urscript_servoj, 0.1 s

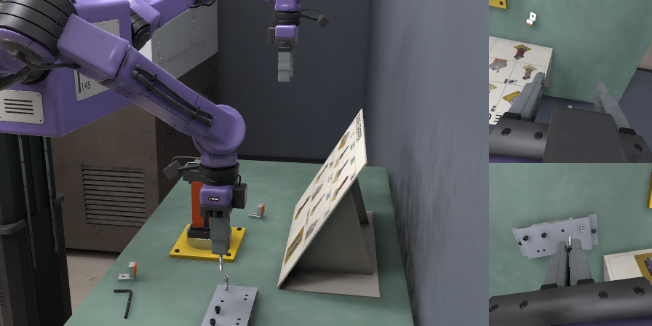R joints 117 42 39 108 85 63 -152, 473 -224 120, 0 1 -100, -13 99 1, 8. L joints 144 66 44 108 76 108 7, 460 336 331, 0 -1 -100, -12 99 0, 72. Torso joints 823. Base. Camera 788 -1147 593, -27 91 -31, 96 28 0
servoj([2.0358, 0.7355, 0.6778, 1.8799, 1.4755, 1.1006, -2.6478]) # right
rq_move(234) # right
servoj([2.5091, 1.1486, 0.7708, 1.8929, 1.3246, 1.8822, 0.1169]) # left
rq_move(61) # left
set_torso([0.823])
set_base([0.000, 0.000, 0.0000])

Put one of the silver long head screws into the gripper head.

servoj([2.1373, 0.7022, 0.7337, 1.9742, 1.5120, 1.1959, -2.5897]) # right
rq_move(255) # right
set_base([0.000, 0.000, -0.0001])
